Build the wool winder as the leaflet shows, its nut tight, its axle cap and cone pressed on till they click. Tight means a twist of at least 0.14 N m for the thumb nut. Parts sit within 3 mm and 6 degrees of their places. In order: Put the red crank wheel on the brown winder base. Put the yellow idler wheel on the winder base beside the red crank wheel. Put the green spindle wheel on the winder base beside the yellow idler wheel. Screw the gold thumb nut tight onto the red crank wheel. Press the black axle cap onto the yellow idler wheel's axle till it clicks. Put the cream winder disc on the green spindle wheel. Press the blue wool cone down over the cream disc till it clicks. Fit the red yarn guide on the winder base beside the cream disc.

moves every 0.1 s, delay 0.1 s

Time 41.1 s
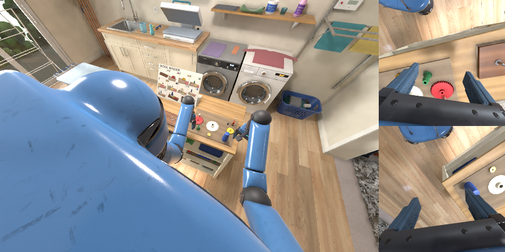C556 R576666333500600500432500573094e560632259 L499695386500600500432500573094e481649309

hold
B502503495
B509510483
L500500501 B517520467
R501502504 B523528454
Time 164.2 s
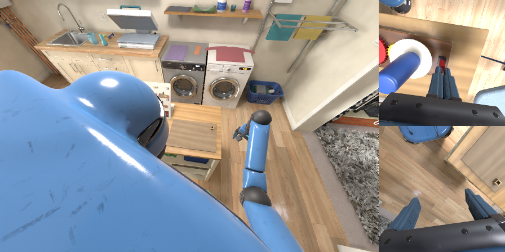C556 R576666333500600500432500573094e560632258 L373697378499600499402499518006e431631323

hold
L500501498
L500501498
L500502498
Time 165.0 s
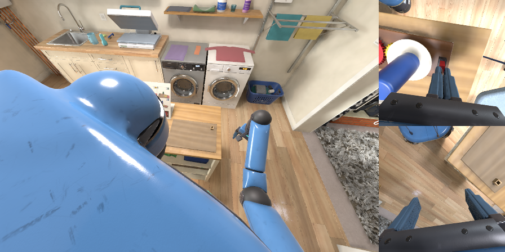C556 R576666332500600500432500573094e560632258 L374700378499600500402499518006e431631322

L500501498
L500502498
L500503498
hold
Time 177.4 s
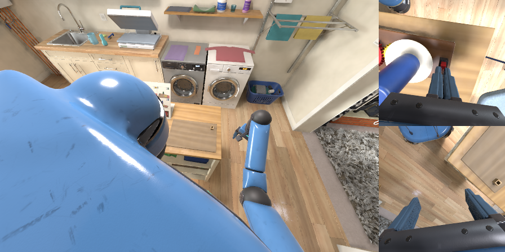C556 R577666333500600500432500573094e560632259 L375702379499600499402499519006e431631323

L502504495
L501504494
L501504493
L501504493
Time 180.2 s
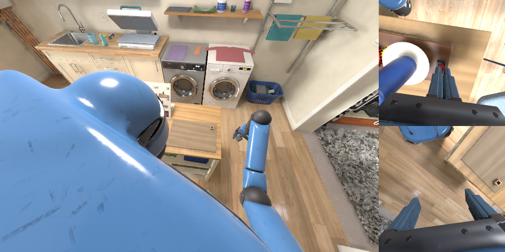C555 R576666333500600501432499573094e560632259 L372702378500600496402500518006e428628326

L499503509
L500503509
hold
L500503507
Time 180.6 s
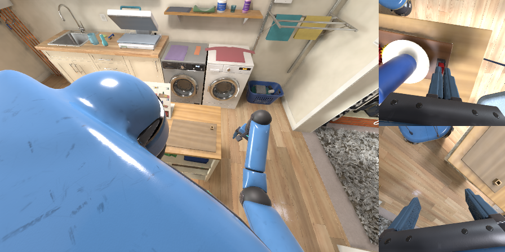C555 R576666333500600501432499573094e560632259 L373702379500600496402500518006e428627327

L500504506
L500503505
L500503503
L501504502
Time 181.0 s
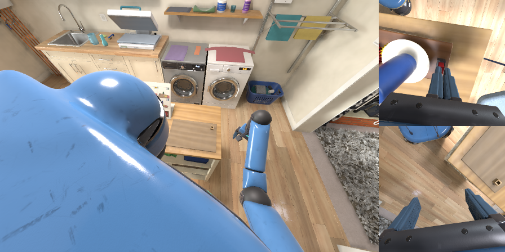C556 R576666333500600501432499573094e560632259 L373702379499600497402500518006e428628326

L501503501502501500500
L501503500
L500503500
L500504499
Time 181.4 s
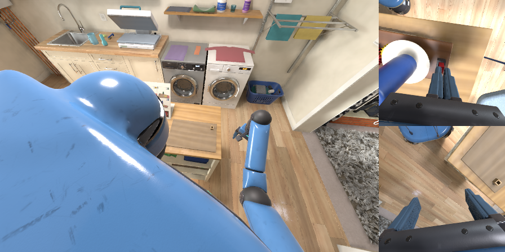C556 R576666333500600500432500573094e560632259 L373702379499600499402499519006e429629324

L501504500
L502504501
hold
L502504501
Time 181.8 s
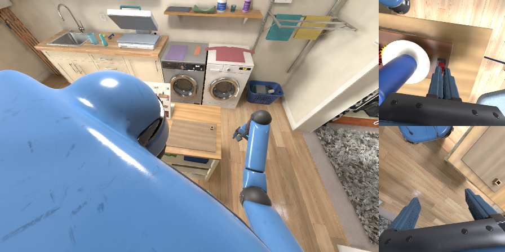C556 R576666333500600501432499573094e560632259 L373702379499600499402499519006e429629324

L503504501
L504504501
L503503500
hold
L502504500
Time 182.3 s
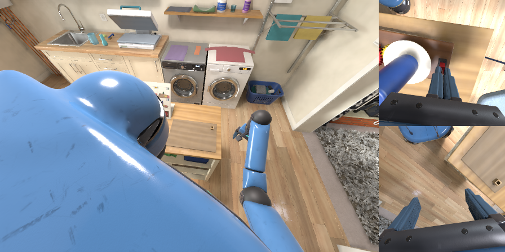C556 R576666333500600501432500573094e560632259 L374702379499600499402499519006e430630324

hold
hold
L502503500500500500516
hold
L501502500
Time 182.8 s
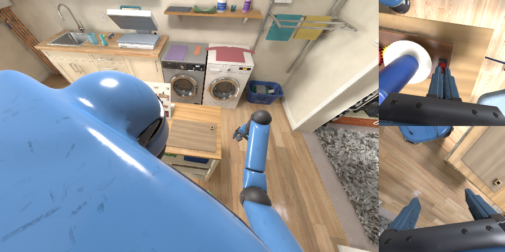C556 R576666333500600500432500573094e560632259 L374702378498600499402498518006e431631324

hold
hold
hold
hold
L500499500
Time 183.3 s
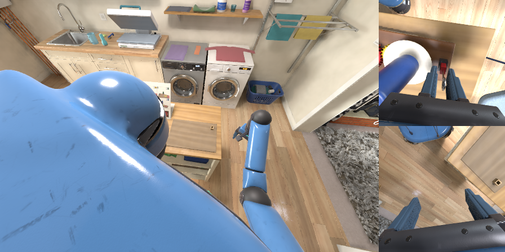C556 R577666332500600500432500573094e560632258 L374703378499600499402499519022e431631323

hold
hold
hold
hold
L500492499500500499500
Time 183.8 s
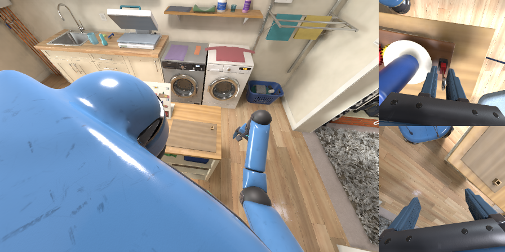C556 R576666333500600500432500573094e560632258 L374703378499600499402499519022e431631323

L500482497500500499538
L501471490
L503464480501500499500
L503466466
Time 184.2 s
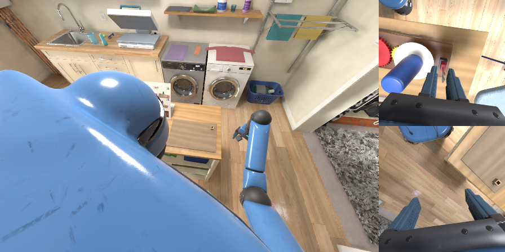C556 R577666332500600500432500573094e560632258 L375693375500600499402500519022e432633321

L504474455
L504482455
L503486461
L502490473
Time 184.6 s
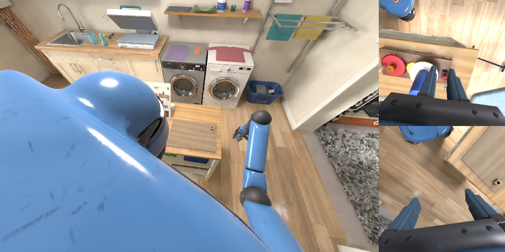C556 R576666333500600500432500573094e560632259 L376681356500600500402500519039e438642308

L501495484
L500499492
hold
hold
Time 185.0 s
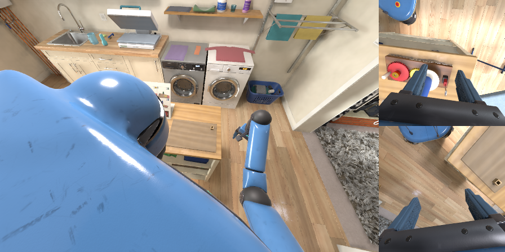C556 R576666333500600500432500573094e560632259 L377680351500600500402500519060e439643306

L500499500
hold
hold
hold
hold
